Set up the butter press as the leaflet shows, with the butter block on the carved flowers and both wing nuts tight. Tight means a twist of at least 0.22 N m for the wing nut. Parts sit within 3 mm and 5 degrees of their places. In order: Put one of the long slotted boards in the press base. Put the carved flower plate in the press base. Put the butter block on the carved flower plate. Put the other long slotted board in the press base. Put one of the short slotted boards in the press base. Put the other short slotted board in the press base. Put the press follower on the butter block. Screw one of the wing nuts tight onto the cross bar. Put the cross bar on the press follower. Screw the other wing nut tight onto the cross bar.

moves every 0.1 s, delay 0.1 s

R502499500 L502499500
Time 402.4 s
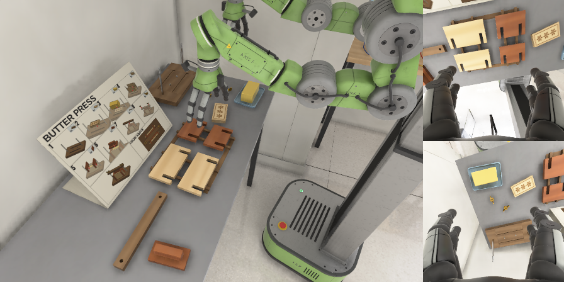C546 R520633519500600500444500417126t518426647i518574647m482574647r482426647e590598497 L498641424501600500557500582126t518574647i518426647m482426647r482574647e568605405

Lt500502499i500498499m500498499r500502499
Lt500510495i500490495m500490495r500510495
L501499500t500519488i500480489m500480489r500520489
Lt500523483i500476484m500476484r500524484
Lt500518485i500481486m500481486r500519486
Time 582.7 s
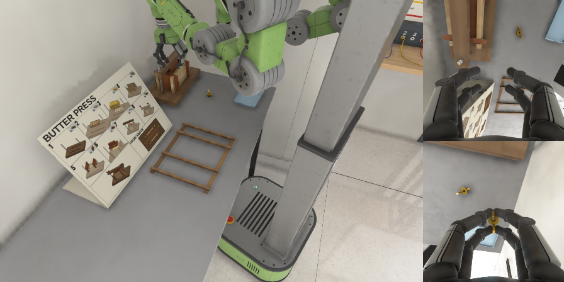C546 R511666537500600500517500599000t519494645i518507645m482507645r482494645e574608493 L463647494509600497596490474046t518530646i518469647m482469646r482531646e503595435

R484482516 L501502463497497497500e506505481
R484482516500499500500 L499504463497497497500e505509483
R484482517500498500500 L497506464497497497500e504509484
R485482517 L495508464497497497500
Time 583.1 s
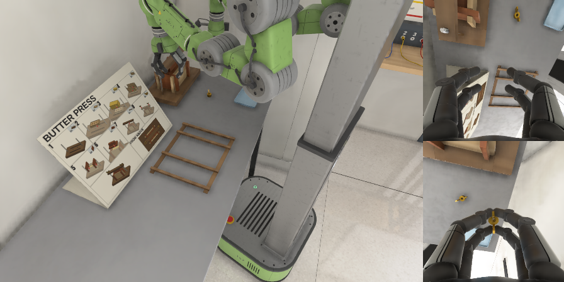C546 R504658545500600500514500599000t519494645i518507645m482507645r482494645e565604499 L462648478513599494597486478046t518530646i518469647m482469646r482531646e506599427

R484483516e482485514 L493509463498497498500
R484485514501499501500e482485514 L493508463498496498500e502503491
R483487513501498501500 L494508464497496497500e502507488
R482491510500498500500 L495508464497497498500e502508489
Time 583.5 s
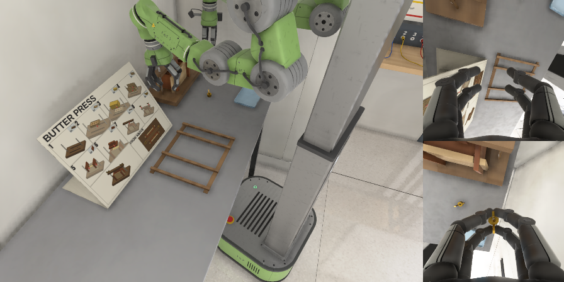C546 R497652551500600501512499599000t519494645i518507645m482507645r482494645e558598505 L459652463517598492597482484046t518530646i518469647m482469646r482531646e507601421

R481494508 L494508464498497498500e503505489
R481495507500499501500 L494507465498496498500e502503490
R481496506501498501500 L494508465498496498500
R480496506 L494508465498497498500
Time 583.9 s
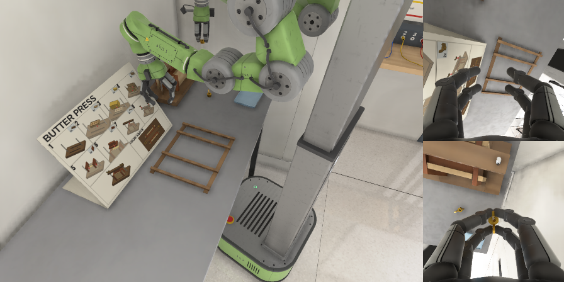C546 R488651555500600500510500600000t519494645i518507645m482507645r482494645e550596510 L456655449520598491597479489046t518530646i518469647m482469646r482531646e509603416

R480496506500499500500 L494507465498497498500
R481497506500499501500 L494507467498497498500
R481497506501498501500 L494506470498497498500
R484497505 L496506474498497498500
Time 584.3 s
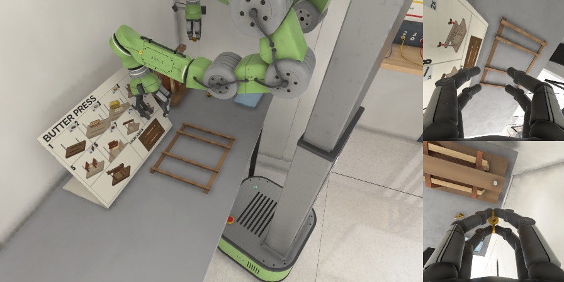C546 R479650558500600500508500600000t519494645i518507645m482507645r482494645e542593514 L453659435524597490597475494046t518530646i518469647m482469646r482531646e509604413

R488496504500499501500 L497505479498498499500
R492498503 L498503485
R496499502 L499500491499499500500
R499499501
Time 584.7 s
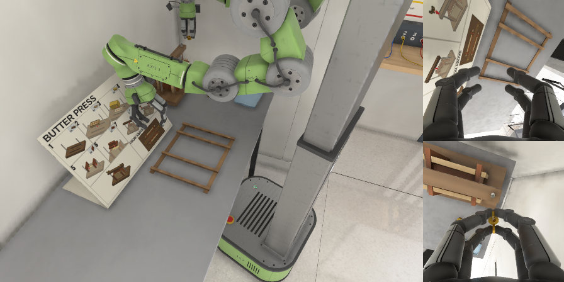C546 R475649559500600500507500600000t519494645i518507645m482507645r482494645e539591516 L452660428526596489597474497046t518530646i518469647m482469646r482531646e508605411

L501499499
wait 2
R501499499
L501500500
R501499498 L501500501
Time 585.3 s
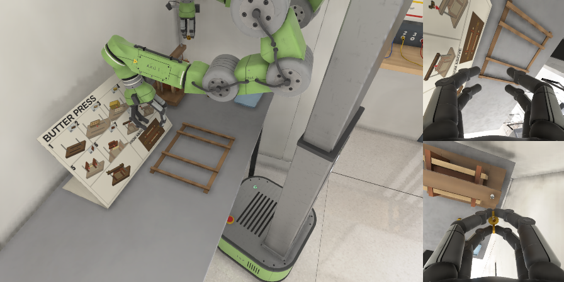C546 R475649559500600500507500600000t519494645i518507645m482507645r482494645e539591516 L451660428526596489597474497046t518530646i518469647m482469646r482531646e508605411

hold
hold
hold
R499500500
R496501499
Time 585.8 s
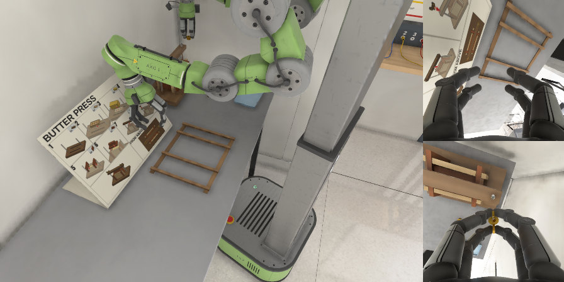C546 R474649559500600500507500600000t519494645i518507645m482507645r482494645e538591516 L451660428526596489597474497046t518530646i518469647m482469646r482531646e508605412

R492502499500499500500
R488503500
R486504500e486491505
R487504500
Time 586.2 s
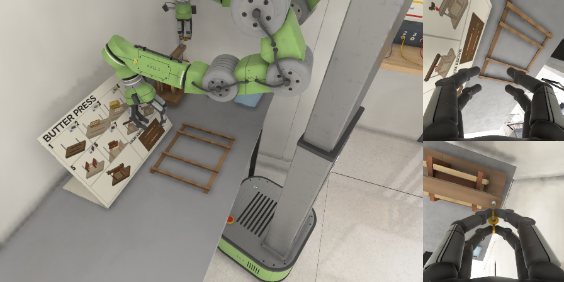C546 R470651559500600500506500600000t519494645i518507645m482507645r482494645e534589517 L451660428526596489597474497046t518530646i518469647m482469646r482531646e508605412

R490503499
R495504499
R498502500500499501500
R499502500
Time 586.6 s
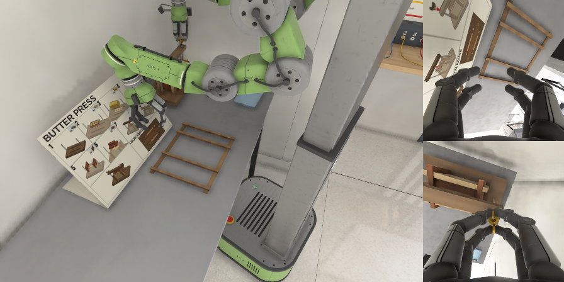C546 R466653559500600500506500600000t519494645i518507645m482507645r482494645e531588518 L451660428526596489597474497046t518530646i518469647m482469646r482531646e508604412

R500501500
R501501499
hold
hold
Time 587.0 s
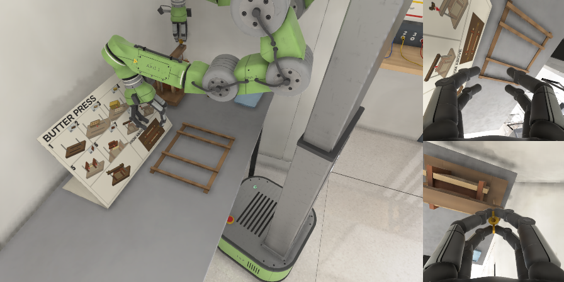C546 R466653559499600500505500600000t519494645i518507645m482507645r482494645e531588518 L451660428526596489597474497046t518530646i518469647m482469646r482531646e508604412

R501499500
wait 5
R502499500
hold
hold
hold
R501499500
hold
R500499500
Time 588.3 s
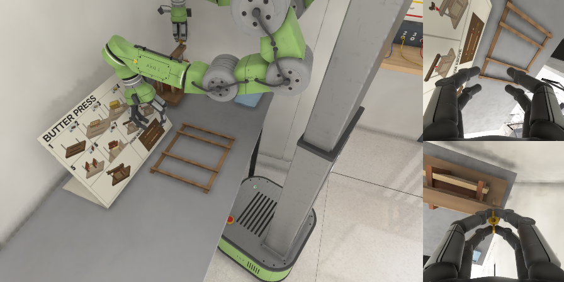C546 R466654560499600500505500600000t519494645i518507645m482507645r482494645e531588518 L451660428526596489597474497046t518530646i518469647m482469646r482531646e508604412

R500500501
hold
R502501500
R502502499
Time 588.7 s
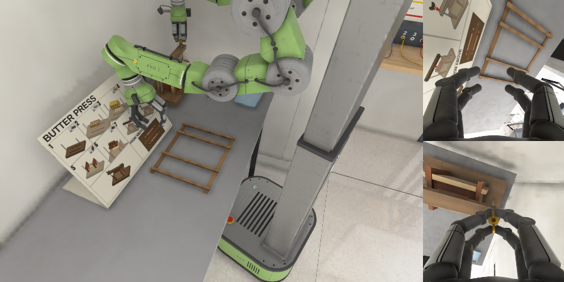C546 R465654560499600500505500600000t519494645i518507645m482507645r482494645e531588519 L451660428526596489597474497046t518530646i518469647m482469646r482531646e508604412

R502502499t499527482i501459466m501460470
R501501500
R501502500
hold
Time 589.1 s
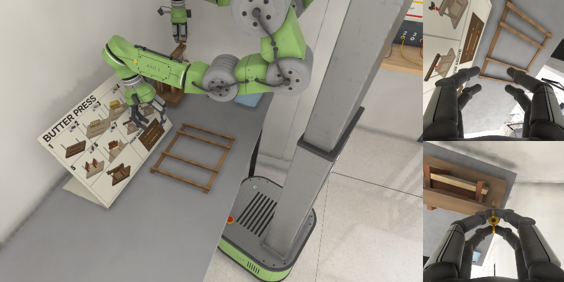C546 R465655560500600500505500600000t518493645i518506645m482507645r482494645e531589519 L451660428526596489597474497046t518530646i518469647m482469646r482531646e508604412

hold
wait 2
R501500500
R501501500
R501501499
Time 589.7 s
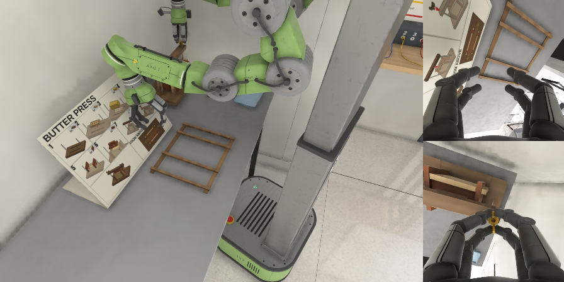C546 R465655560500600500505500600000t518493645i518506645m482507645r482494645e531589519 L451660428526596489597474497046t518530646i518469647m482469646r482531646e508604412

hold
hold
hold
R502500500
R502501500
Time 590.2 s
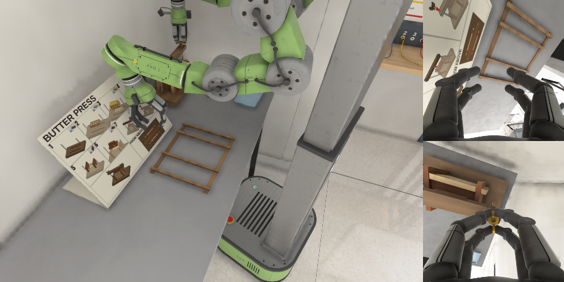C546 R465656560499600500505500600000t518494645i518506645m482507645r482494645e531589519 L451660428526596489597474497046t518530646i518469647m482469646r482531646e508604412

hold
R501501499
hold
hold
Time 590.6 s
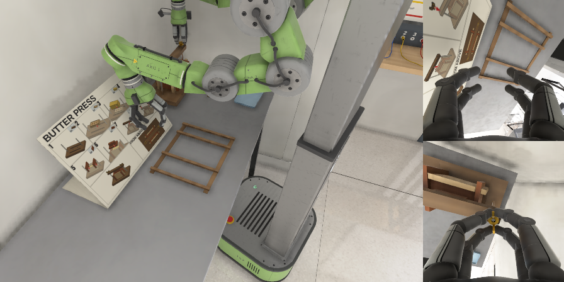C546 R465657560499600500505500600000t518494645i518506645m482507645r482494645e531590519 L451660428526596489597474497046t518530646i518469647m482469646r482531646e508604412

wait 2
R501501500
R501502500
R501501500
R501501500
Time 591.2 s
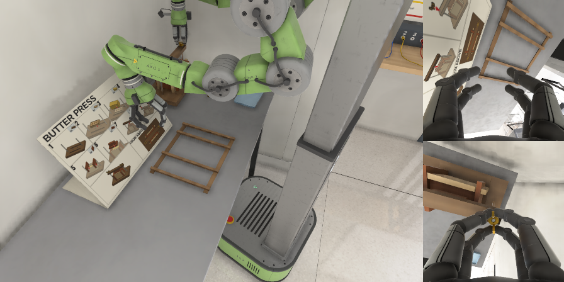C546 R465657560500600500505500600000t518493645i518506645m482507645r482494645e531590519 L452660428525596489597474497046t518530646i518469647m482469646r482531646e508604412

L501500500
hold
hold
R501501500500523500500
R501501500500545500500
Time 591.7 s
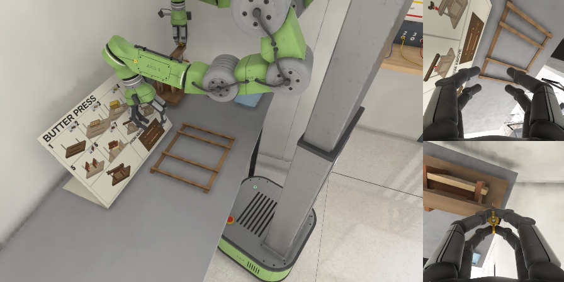C546 R465657560500600500517500598000t518493645i518506645m482507645r482494645e530590519 L452660428526596489597474497046t518530646i518469647m482469646r482531646e508605412

R501501500500555500500
R501502500500556500500
R501502500500556500500
R501502500500556500500
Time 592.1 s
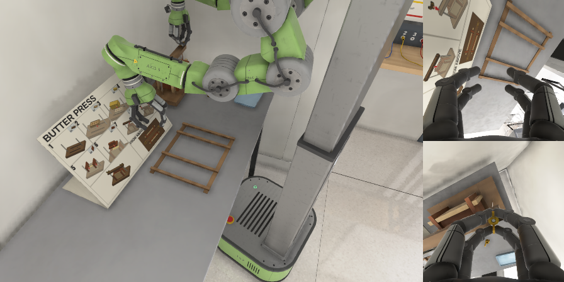C546 R465657559500600500583500556000t518493645i518506645m482507645r482494645e530593519 L452660428525596489597474497046t518530646i518469647m482469646r482531646e508605412

R501502500500556500500
R502502500501557500500
R502501500501557500500
R502502501500556500500
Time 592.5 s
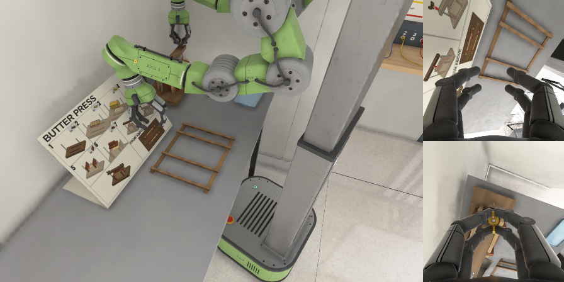C546 R465657559500600501598500478000t518493645i518506645m482507645r482494645e531597519 L451660428526596489597474497046t518530646i518469647m482469646r482531646e508605412

R502502501500556500500
R502502501500552500500
R502502500500534500500
hold
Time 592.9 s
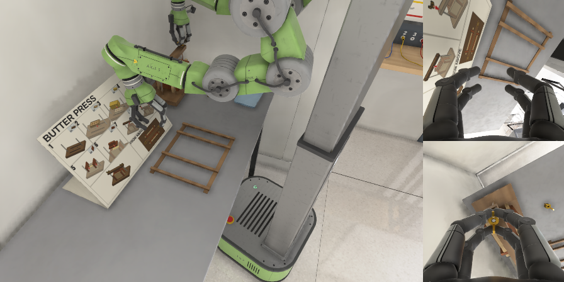C546 R464657559500600500562500422000t518493645i518506645m482507645r482494645e531599519 L452660428526596489597474497046t518530646i518469647m482469646r482531646e508605412

hold
hold
R502501500500523500500
R502501501500546500500
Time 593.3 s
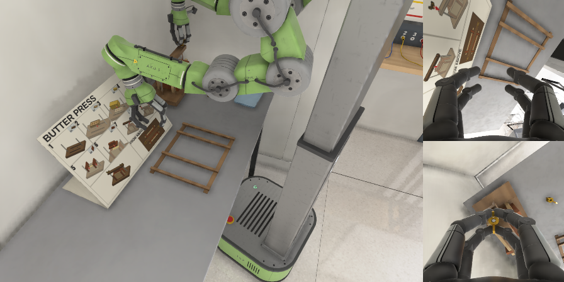C546 R464657559500600500550500414000t518493645i518506645m482507645r482494645e531599519 L452660428526596489597474497046t518530646i518469647m482469646r482531646e508605412

R502501501500556500500t501528482i500459467
R502501500500556499500
R502501500500557499500
R502501500500557500500
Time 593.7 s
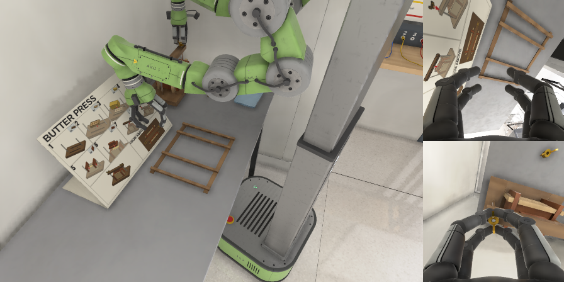C546 R464657559500600500472500404000t519494645i518506645m482507645r482494645e530601519 L451660428526596489597474497046t518530646i518469647m482469646r482531646e508605412

R502501500500556500500
R502501500500556500500
R502501500500556500500
R502501500500557500500
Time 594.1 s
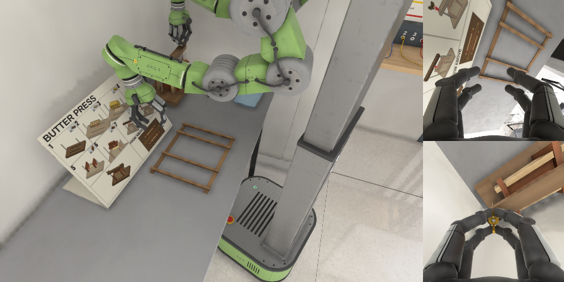C546 R464657560500600500411500455000t519494645i518506645m482507645r482494645e530603519 L452660428526596489597474497046t518530646i518469647m482469646r482531646e508605412

R502501500500557500500
R502501500500556500500
R502501500499556500500
R502501500500556500500
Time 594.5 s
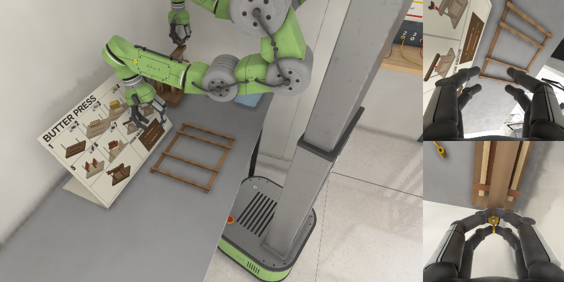C546 R465657560500600500406500535000t519494645i518506645m482507645r482494645e530604519 L452660428526596489597474497046t518530646i518469647m482469646r482531646e508605412

R502501500500556500500
R501501500500553500500
R501501500500534500500
R501500500500513501500
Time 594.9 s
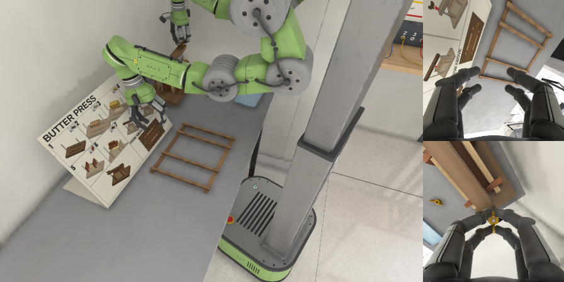C546 R465657560500600500450500587000t519493645i518506645m482507645r482494645e530604519 L452660428525596489597474497046t518530646i518469647m482469646r482531646e508605412

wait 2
Rt500522487i500467477m500468479r500532480
Rt500508497i500487494m500488495r500512495
Rt500499500i500500501m500500501r500500501
R501501500t500499500i500501500m500501500r500499500
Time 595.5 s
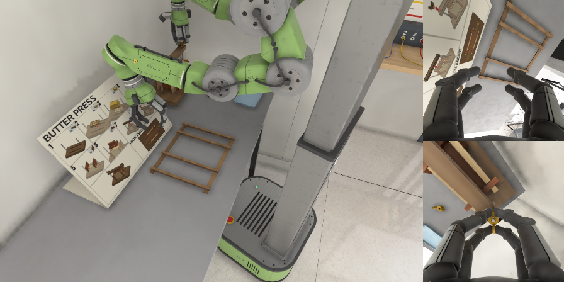C546 R465657560499600500452499588000t519492646i518507646m482507646r482493646e530605519 L452660428526596489597474497046t518530646i518469647m482469646r482531646e508605412

Rt500499499i500501499m500501499r500499499
Rt500499499i500502499m500502499r500499499
Rt500495500i500506500m500506500r500494500
Rt500486501i500514501m500514501r500486500
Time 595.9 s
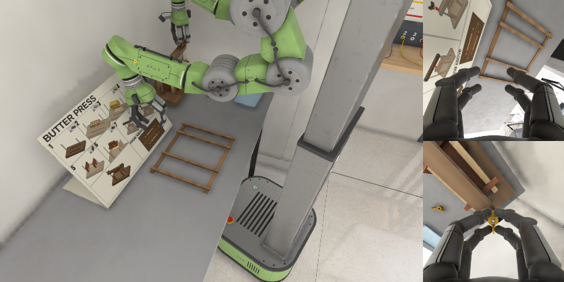C546 R465658560499600500452500588004t519490645i518509645m482510646r482490646e530605519 L451660428526596489597474497046t518530646i518469647m482469646r482531646e508605412

Rt500482501i500517501m500517501r500482500
Ri500515500m500515500r500485500
Ri500509500m500509500
hold
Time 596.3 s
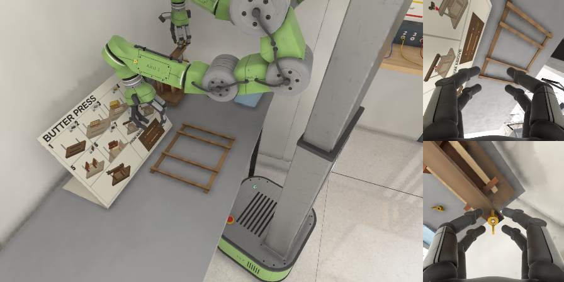C546 R465658560499600500452500588038t519472646i518526646m482526646r482473646e530605519 L452660428526596489597474497046t518530646i518469647m482469646r482531646e508605411

R502499500500496500500t500499500
R502499500500477500500
R501499500500457500500
R501499499500447500500
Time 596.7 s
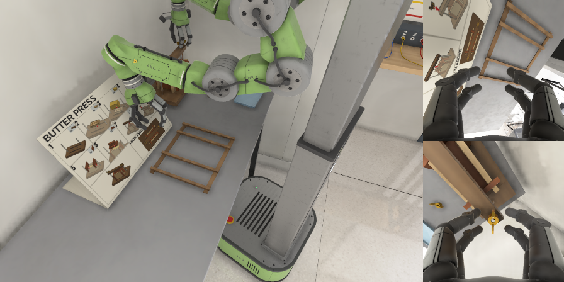C546 R465658560499600500433500575042t519471646i518529646m482529646r482471646e530605519 L451660428526596489597474497046t518530646i518469647m482469646r482531646e508605412

R501499499500445500500
R501499499500444500500
R501499500500445500500
R502499499500445500500
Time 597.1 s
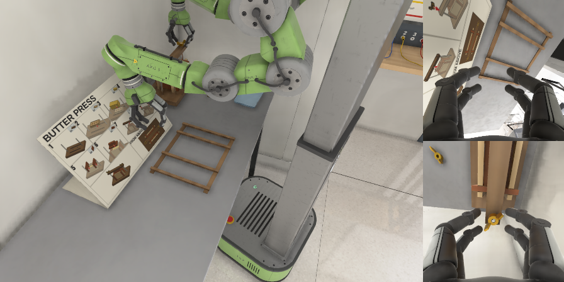C546 R464657560500600500400500503042t519471646i518529646m482529646r482470646e530603519 L452660428526596489597474497046t518530646i518469647m482469646r482531646e508605412

R501499499500445500500
R502500499500444500500
R501499500500444500500
R502499500500445500500
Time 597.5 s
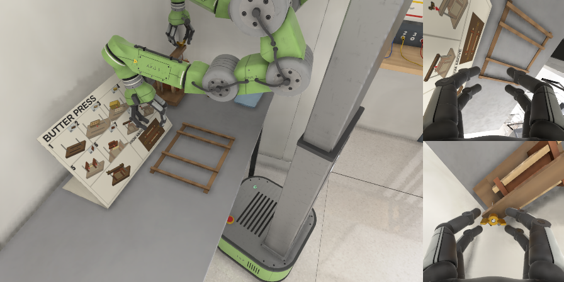C546 R464658560500600499429500429042t519471646i518529646m482529646r482470646e530602519 L451660428526596489597474497046t518530646i518469647m482469646r482531646e508605412

R502499500500445500500
R502500500500444500500
R501499499500445500500
R501499499500445500500
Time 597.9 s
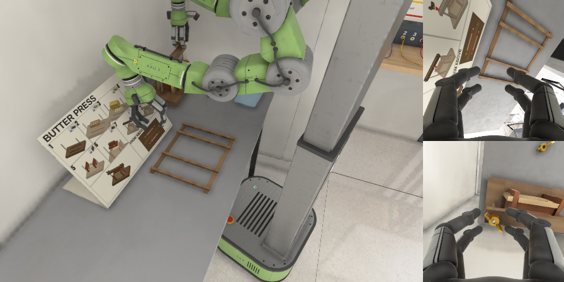C546 R464658559501600499502499400042t519471646i518529646m482529646r482470646e530601519 L452660428526596489597474497046t518530646i518469647m482469646r482531646e508605412

R501499499500444501500
R501500499500444501500
R502499500500445500500
R501499500501445500500
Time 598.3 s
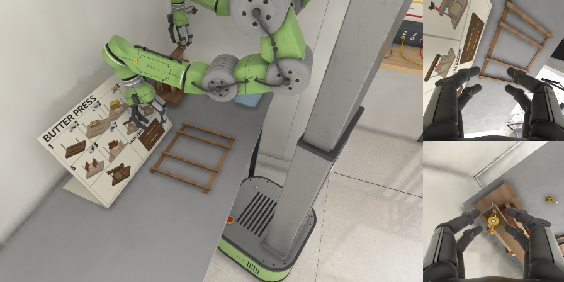C546 R465658559500600500575499433042t519471646i518529646m482529646r482470646e531599519 L452660428526596489597474497046t518530646i518469647m482469646r482531646e508605412

R501499500500445500500
R502499499500444500500
R502499500500444500500
R502500500500445500500
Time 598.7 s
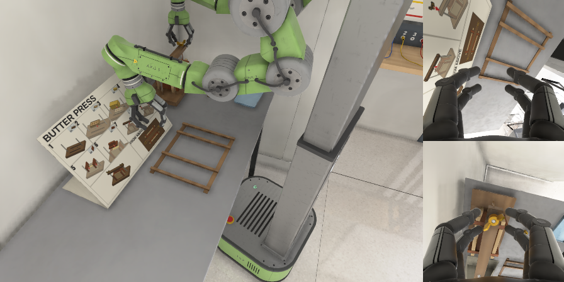C546 R465658559501600501600499509042t519471646i518529646m482529646r482470646e531597519 L451660428526596489597474497046t518530646i518469647m482469646r482531646e508605412

R501499500500445500500
R501499500500445500500
R501498499500444501500
R502498500500445501500
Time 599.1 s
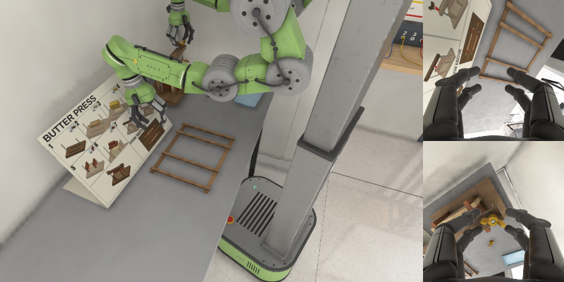C546 R465658560500600501562499578042t519471646i518529646m482529646r482470646e531594519 L452660428526596489597474497046t518530646i518469647m482469646r482531646e508605412

R502499500500449500500
R502499500500467500500
Re497488502
hold
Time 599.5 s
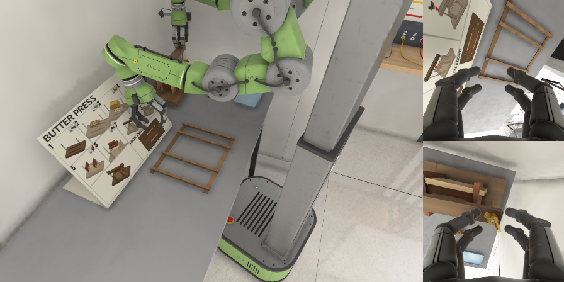C546 R466657560499600501507499600042t519471646i518529646m482529646r482470646e531591519 L452660428526596489597474497046t518530646i518469647m482469646r482531646e508605412

R501499499500500500500
hold
hold
R501499499500493500500
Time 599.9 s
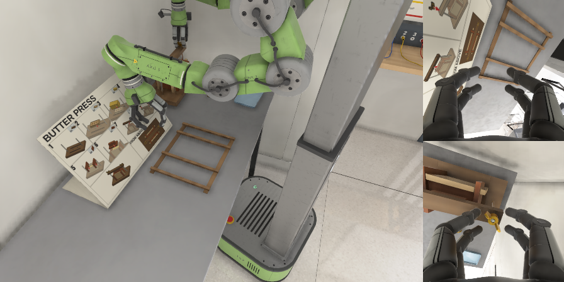C546 R466657560500600501507500600042t519471646i518529646m482529646r482470646e531591519 L451660428526596489597474497046t518530646i518469647m482469646r482531646e508605412

R501500499500486500500t500502500i500498500m500498500r500502500
R501499499500489500500t500505500i500496500m500495500r500504500
hold
Rt500505500i500496500m500495500r500504500
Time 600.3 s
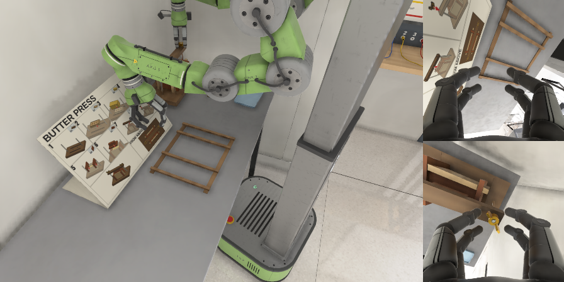C546 R465657560500600500493500600037t519474646i518526646m482526646r482473646e531590519 L452660428526596489597474497046t518530646i518469647m482469646r482531646e508605412

R502500500t500504500i500496500m500495500r500504500
Rt500504500i500496500m500495500r500504500
Rt500504500i500496500m500495500r500504500
Rt500504500i500496500m500495500r500504500
